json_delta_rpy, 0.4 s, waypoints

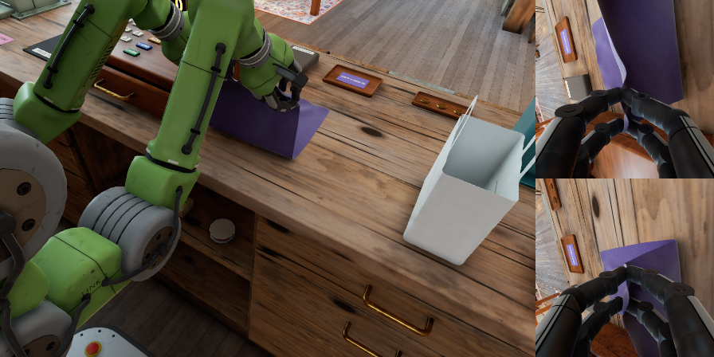R 581 -211 1053, 63 -11 -77, -76 14 -64, 0, tips 18 -3 148, 18 8 149, -18 3 147, -18 -8 148. L 579 -57 1052, 64 -17 -75, -73 19 -66, 0, tips 19 2 148, 18 -8 149, -18 -6 147, -18 5 147. Camera 51 -458 1414, 63 32 -71, 51 -86 7

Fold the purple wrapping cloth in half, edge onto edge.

{"right": {"position": {"x": 81.3, "y": 3.0, "z": -6.7}, "rotation": {"roll": 0.9, "pitch": 5.3, "yaw": 1.4}, "thumb": {"thumb_x": 0.1, "thumb_y": 15.0, "thumb_z": -7.6}, "index": {"index_x": 0.0, "index_y": -23.0, "index_z": -11.4}, "middle": {"middle_x": 0.0, "middle_y": -17.6, "middle_z": -9.8}, "ring": {"ring_x": 0.0, "ring_y": 20.2, "ring_z": -10.6}}, "left": {"position": {"x": 80.0, "y": 2.3, "z": -6.1}, "rotation": {"roll": 1.2, "pitch": 4.1, "yaw": 0.5}, "thumb": {"thumb_x": -0.2, "thumb_y": -13.8, "thumb_z": -6.7}, "index": {"index_x": 0.0, "index_y": 22.6, "index_z": -11.2}, "middle": {"middle_x": 0.0, "middle_y": 18.8, "middle_z": -9.7}, "ring": {"ring_x": 0.0, "ring_y": -18.5, "ring_z": -9.6}}}
